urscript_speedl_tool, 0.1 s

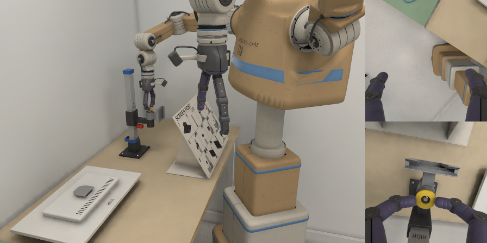R -163 452 1344, 0 100 -1, -21 -1 -98, 26, tips 0 -23 131, 0 20 130. L 56 222 612, 0 100 0, -25 0 97, 126, tips 0 75 146, 0 -74 147. Base. Camera 1447, -1 36 93, 100 3 0

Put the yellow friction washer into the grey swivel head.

speedl(in_tool([-0.001, 0.001, 0.021, 0.00, 0.00, 0.00]), a=5) # right
rq_move(231) # right
set_thumb([0.000, 0.000, 0.000]) # right
set_index([0.000, 0.000, 0.000]) # right
speedl(in_tool([0.000, 0.000, 0.000, 0.00, 0.00, 0.00]), a=5) # left
rq_move(0) # left
set_thumb([0.000, 0.000, 0.000]) # left
set_index([0.000, 0.000, 0.000]) # left
set_base([0.000, 0.000, 0.00])
